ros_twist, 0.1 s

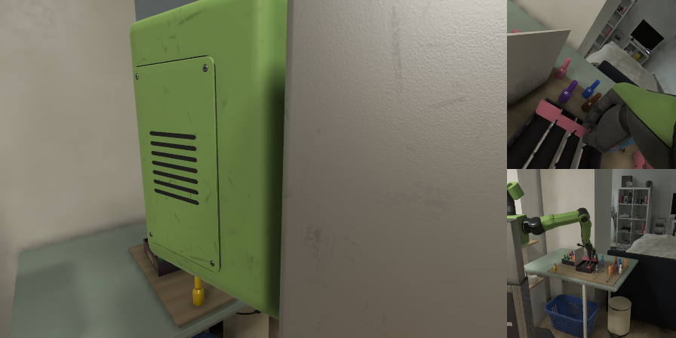R 476 -480 922, 3 -3 -100, 97 -25 4, 0, tips 15 38 124, 24 52 125, 6 54 125, -10 42 58. Base. Camera -127 218 1310, 59 -78 -22, -80 -60 0

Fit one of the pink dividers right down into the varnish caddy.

twist: {linear: {x: -0.001, y: 0.001, z: 0.013}, angular: {x: -0.05, y: -0.12, z: -0.15}}
gripper: {position: 0.000}
thumb: {thumb_x: 0.000, thumb_y: 0.000, thumb_z: 0.000}
index: {index_x: 0.000, index_y: 0.000, index_z: 0.000}
middle: {middle_x: 0.000, middle_y: 0.000, middle_z: 0.000}
ring: {ring_x: 0.000, ring_y: 0.000, ring_z: 0.000}
cmd_vel: {linear: {x: 0.000, y: 0.000}, angular: {z: 0.00}}
